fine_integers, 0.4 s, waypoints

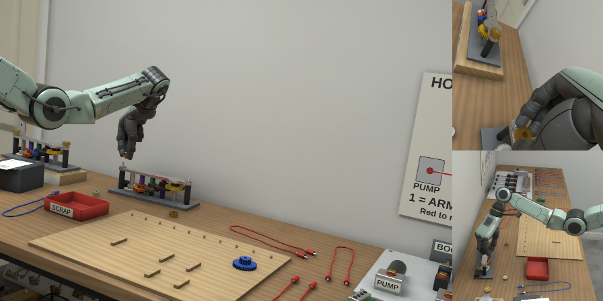R 807 -9 138, 1 0 -100, 52 85 0, 16, tips 20 38 149, 31 73 150, 8 73 150, -14 52 67. Base. Camera -389 -1023 439, 86 48 -17, 50 -86 12
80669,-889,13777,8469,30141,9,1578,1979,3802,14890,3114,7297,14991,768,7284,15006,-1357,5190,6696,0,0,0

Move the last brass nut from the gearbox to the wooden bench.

75993,-8320,10233,11581,29212,-30,59,1980,5101,14490,3017,6600,14805,773,6641,14770,-1355,5193,6689,3,0,6
